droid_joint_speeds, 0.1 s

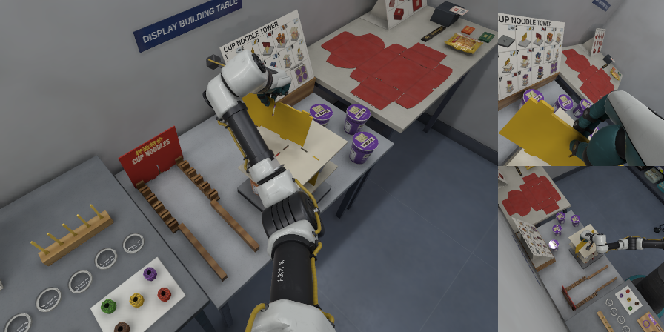R joints 36 43 80 -3 -94 54, 475 -638 428, 4 -16 -99, 26 -95 16, 0, tips 15 39 124, 23 53 125, 7 53 124, -10 43 56, -22 42 50. Torso joints 430. Base. Camera 42 -175 975, 44 -40 -80, -67 -74 0

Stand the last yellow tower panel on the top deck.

[-0.31, 0.41, 0.05, 0.35, -0.21, 0.50, 1.00, 0.000, 0.000, 0.000, 0.000, 0.000, 0.000, 0.000, 0.000, 0.000, 0.000, 0.000, 0.000, 0.000, 0.000, 0.000, 0.000, 0.000, 0.000, 0.00]
